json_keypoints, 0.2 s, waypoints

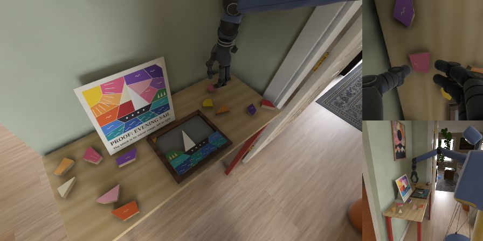R 913 -154 72, -1 0 -100, -98 -21 1, 43, tips 0 -34 177, 15 32 178, -15 32 178. Base. Camera 308 216 629, 57 -21 -80, -26 -96 7
{"arm": {"points": [913.8, -154.3, 191.5, 943.5, -147.0, 71.3, 881.9, -160.5, 71.8], "thumb": [0.0, -33.7, 176.8], "index": [15.2, 31.8, 178.3], "middle": [-15.2, 32.0, 178.0]}, "base": [0.0, 0.0, 0.000]}

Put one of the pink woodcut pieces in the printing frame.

{"arm": {"points": [917.9, -154.5, 177.0, 948.3, -147.4, 56.9, 886.6, -161.1, 57.1], "thumb": [0.0, -33.8, 176.8], "index": [15.2, 31.9, 178.2], "middle": [-15.2, 32.5, 178.0]}, "base": [0.1, 0.0, 0.000]}
